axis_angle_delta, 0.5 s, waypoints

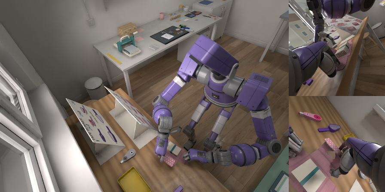R 576 -52 64, -7 -3 -100, 93 36 -7, 45, tips 15 6 121, 15 89 122, 6 43 74, -10 40 66. L 490 56 11, 30 -42 -86, -36 78 -51, 0, tips 21 -44 80, 17 -47 124, 6 -44 74, -10 -40 66. Base. Camera 896 188 1001, -47 -50 -73, -66 74 -9

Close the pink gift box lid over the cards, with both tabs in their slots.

right position: -6.0 -0.8 2.3; rotation: 0.39 -0.92 -0.01 6.1; gripper: 4.5; thumb: -0.1 0.0 0.0; index: 0.1 -0.2 0.0; middle: 0.0 0.0 0.1; ring: 0.0 0.0 0.0
left position: -0.1 0.1 -0.6; rotation: 0.80 0.54 -0.25 0.7; thumb: 0.0 0.0 0.0; index: 0.1 0.4 -0.2; middle: 0.0 0.0 0.0; ring: 0.0 0.0 -0.1
base: 0.0 0.0 0.0
